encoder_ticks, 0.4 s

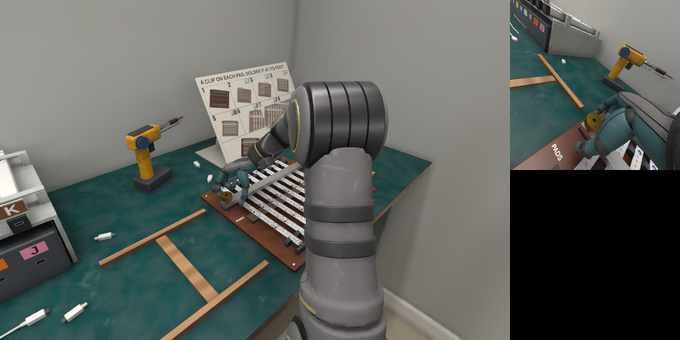R joints 38 22 -4 99 49 64 -81, 452 -166 38, -8 29 -95, 94 35 3, 33, tips 13 8 105, 13 70 105, 5 36 62. Torso joints 379. Base. Camera 21 172 450, 61 -60 -52, -69 -72 2
2475,2296,2006,3175,2611,2771,1132,33,13,8,105,13,70,105,5,36,62,379,0,0,2048

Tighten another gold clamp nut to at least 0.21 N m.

2433,2178,2010,3304,2575,2587,1069,33,13,8,105,13,70,105,5,36,62,379,0,0,2048
